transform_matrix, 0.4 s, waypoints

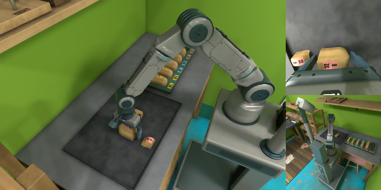R 503 280 30, 0 1 -100, 100 -6 0, 110. Base. Camera 202 727 802, 31 -63 -71, -90 -44 0
matrix: 0.057 0.998 0.001 0.503 0.998 -0.057 0.007 0.280 0.007 0.001 -1.000 0.030; gripper: 0.110
base: 0.000 0.000 0.000

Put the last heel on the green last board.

matrix: 0.057 0.998 0.002 0.504 0.998 -0.057 0.007 0.280 0.007 0.001 -1.000 0.024
